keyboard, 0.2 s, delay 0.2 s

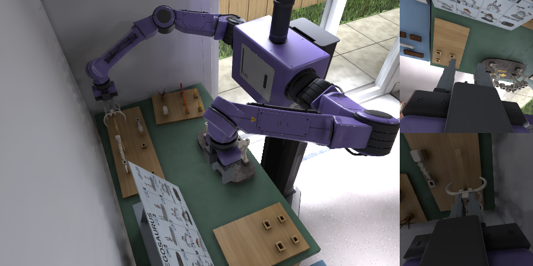R -439 898 994, 0 100 0, -93 0 -36, 13. L 33 672 471, 0 100 0, -46 0 89, 40. Base. Camera 1822, -3 74 68, 100 4 0

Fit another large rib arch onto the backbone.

R> r25 x13
